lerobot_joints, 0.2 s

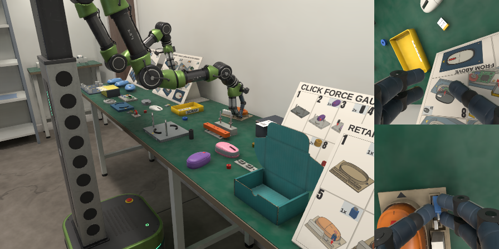R joints 9 12 81 8 -50 154, 624 -315 34, 8 -16 -98, -98 -18 -5, 2, tips 0 -10 145, 12 9 147, -12 9 147. L joints 1 14 110 -6 -109 -121, 530 176 203, -8 -48 -87, 48 75 -46, 28, tips 0 23 145, 12 -22 146, -12 -22 146. Torso joints 687. Base. Camera -295 -1385 505, 47 81 -35, 85 -52 -5
{"right_j1.pos": 9.0, "right_j2.pos": 12.0, "right_j3.pos": 81.3, "right_j4.pos": 8.0, "right_j5.pos": -49.6, "right_j6.pos": 154.5, "right_grip.pos": 1, "right_thumb_x.pos": 0.0, "right_thumb_y.pos": -9.9, "right_thumb_z.pos": 145.5, "right_index_x.pos": 11.5, "right_index_y.pos": 9.0, "right_index_z.pos": 147.3, "right_middle_x.pos": -11.5, "right_middle_y.pos": 9.0, "right_middle_z.pos": 147.1, "left_j1.pos": 1.4, "left_j2.pos": 13.8, "left_j3.pos": 109.8, "left_j4.pos": -6.5, "left_j5.pos": -109.2, "left_j6.pos": -120.7, "left_grip.pos": 22, "left_thumb_x.pos": 0.0, "left_thumb_y.pos": 22.9, "left_thumb_z.pos": 145.0, "left_index_x.pos": 11.5, "left_index_y.pos": -22.0, "left_index_z.pos": 146.4, "left_middle_x.pos": -11.5, "left_middle_y.pos": -22.0, "left_middle_z.pos": 146.4, "t1.pos": 686.8, "forward.pos": 0.0, "left.pos": 0.0, "turn_left.pos": 0.0}

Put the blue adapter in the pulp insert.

{"right_j1.pos": 11.9, "right_j2.pos": 14.3, "right_j3.pos": 80.4, "right_j4.pos": 15.1, "right_j5.pos": -55.2, "right_j6.pos": 152.0, "right_grip.pos": 0, "right_thumb_x.pos": 0.0, "right_thumb_y.pos": -3.9, "right_thumb_z.pos": 142.8, "right_index_x.pos": 11.5, "right_index_y.pos": 4.6, "right_index_z.pos": 145.6, "right_middle_x.pos": -11.5, "right_middle_y.pos": 3.6, "right_middle_z.pos": 145.1, "left_j1.pos": 1.3, "left_j2.pos": 13.8, "left_j3.pos": 109.8, "left_j4.pos": -6.5, "left_j5.pos": -109.2, "left_j6.pos": -120.7, "left_grip.pos": 22, "left_thumb_x.pos": 0.0, "left_thumb_y.pos": 23.1, "left_thumb_z.pos": 145.0, "left_index_x.pos": 11.5, "left_index_y.pos": -22.3, "left_index_z.pos": 146.5, "left_middle_x.pos": -11.5, "left_middle_y.pos": -22.3, "left_middle_z.pos": 146.5, "t1.pos": 686.9, "forward.pos": 0.1, "left.pos": 0.1, "turn_left.pos": 0.0}
